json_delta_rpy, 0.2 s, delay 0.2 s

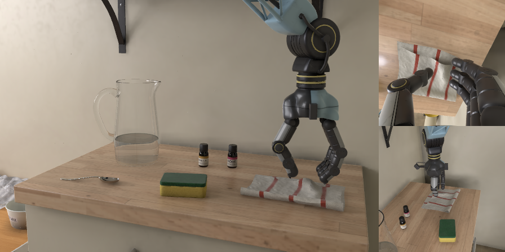R 201 -782 46, -2 -3 -100, -56 -82 4, 40, tips 0 -33 176, 30 31 178, 0 31 178, -30 31 178. Camera -496 -174 327, 89 -41 -21, -42 -91 1

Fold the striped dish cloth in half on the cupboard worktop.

{"arm": {"position": {"x": -0.5, "y": -0.9, "z": -6.8}}}
